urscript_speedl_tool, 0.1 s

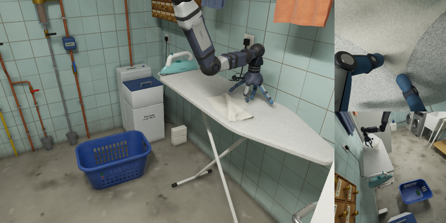R 423 559 1178, -1 100 -1, 68 1 73, 29, tips 0 -22 146, 115 0 129, 0 23 147, -115 0 129. Base. Camera 1466, -1 47 88, 100 2 0

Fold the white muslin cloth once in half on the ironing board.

speedl(in_tool([0.000, 0.001, 0.049, 0.00, 0.00, 0.00]), a=5)
rq_move(205)
set_thumb([0.000, 0.000, 0.000])
set_index([0.000, 0.000, 0.000])
set_middle([0.000, 0.000, 0.000])
set_ring([0.000, 0.000, 0.000])
set_base([0.000, 0.000, 0.00])
